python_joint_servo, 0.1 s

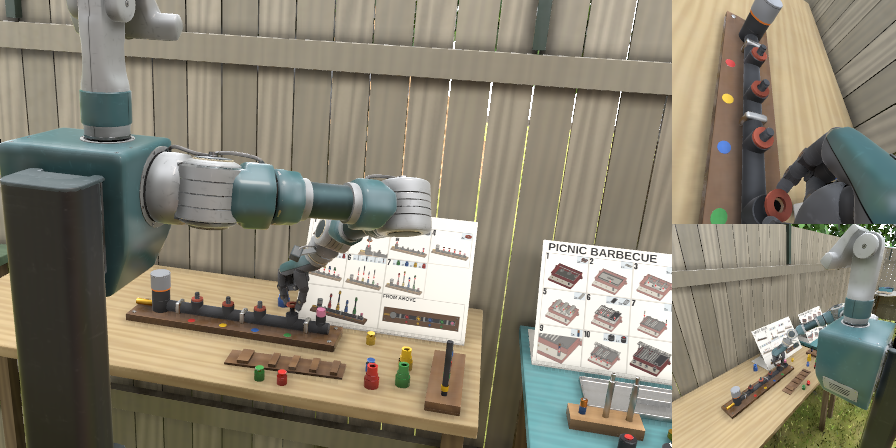R joints 79 57 -107 95 107 -31 -40, 525 -175 86, 0 0 -100, 47 88 1, 12, tips 15 29 124, 15 66 125, 7 45 63, -10 43 56, -22 42 51. Torso joints 819. Base. Camera -869 -568 745, 93 20 -30, 22 -97 5
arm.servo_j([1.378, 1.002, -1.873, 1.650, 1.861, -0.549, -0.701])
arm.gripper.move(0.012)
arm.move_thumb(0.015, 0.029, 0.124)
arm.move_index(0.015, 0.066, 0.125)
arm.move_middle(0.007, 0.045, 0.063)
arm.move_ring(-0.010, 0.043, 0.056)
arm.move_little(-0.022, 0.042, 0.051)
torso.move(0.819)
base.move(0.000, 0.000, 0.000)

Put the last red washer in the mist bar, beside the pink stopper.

arm.servo_j([1.365, 1.004, -1.868, 1.648, 1.865, -0.536, -0.713])
arm.gripper.move(0.000)
arm.move_thumb(0.016, 0.037, 0.122)
arm.move_index(0.016, 0.058, 0.124)
arm.move_middle(0.007, 0.044, 0.064)
arm.move_little(-0.021, 0.041, 0.052)
